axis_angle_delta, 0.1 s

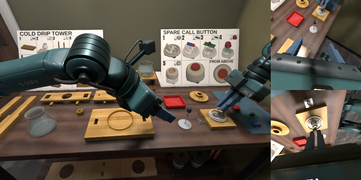R 438 -325 72, -1 42 -91, -100 -1 0, 9. L 363 -80 147, 25 -66 -71, -94 -34 0, 78. Base. Camera 118 -4 365, 83 -4 -56, -4 -100 0

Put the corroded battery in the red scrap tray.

right position: 1.4 1.0 0.6; gripper: 0.4
left position: 0.0 0.0 0.0
base: 0.0 0.0 0.0
